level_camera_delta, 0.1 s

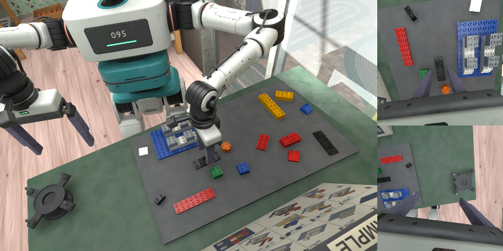R -379 481 356, 0 100 0, -99 0 -13, 128. L -14 662 419, 0 100 0, -40 0 92, 48. Base. Camera 718, -8 77 63, 99 10 0

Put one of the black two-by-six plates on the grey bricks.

R500500500 L500510500500500500500 B500500500
